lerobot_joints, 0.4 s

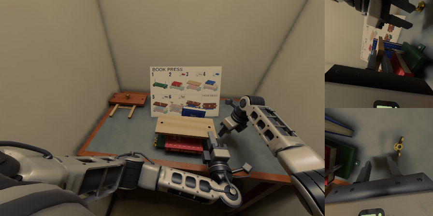R joints 60 -1 -40 38 39 -81 -29, 606 -63 59, 12 15 -98, 80 -60 0, 44. L joints 34 0 -81 79 -56 -99 3, 486 4 130, 93 38 0, -1 1 -100, 14. Torso joints 439. Base. Head 26 40. Camera 117 38 543, 69 34 -64, 44 -90 0
{"right_j1.pos": 59.8, "right_j2.pos": -1.1, "right_j3.pos": -40.2, "right_j4.pos": 37.9, "right_j5.pos": 38.7, "right_j6.pos": -81.0, "right_j7.pos": -28.9, "right_grip.pos": 40, "left_j1.pos": 33.9, "left_j2.pos": -0.1, "left_j3.pos": -81.4, "left_j4.pos": 79.5, "left_j5.pos": -55.8, "left_j6.pos": -99.1, "left_j7.pos": 3.3, "left_grip.pos": 13, "t1.pos": 439.5, "forward.pos": 0.0, "left.pos": 0.0, "turn_left.pos": 0.0, "pan.pos": 26.3, "tilt.pos": 39.7}

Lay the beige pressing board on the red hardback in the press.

{"right_j1.pos": 59.8, "right_j2.pos": -1.0, "right_j3.pos": -40.2, "right_j4.pos": 38.1, "right_j5.pos": 38.7, "right_j6.pos": -81.0, "right_j7.pos": -28.8, "right_grip.pos": 40, "left_j1.pos": 31.9, "left_j2.pos": -1.7, "left_j3.pos": -82.3, "left_j4.pos": 71.7, "left_j5.pos": -57.2, "left_j6.pos": -96.8, "left_j7.pos": 9.0, "left_grip.pos": 0, "t1.pos": 439.6, "forward.pos": 0.1, "left.pos": -0.1, "turn_left.pos": 0.0, "pan.pos": 26.3, "tilt.pos": 39.7}
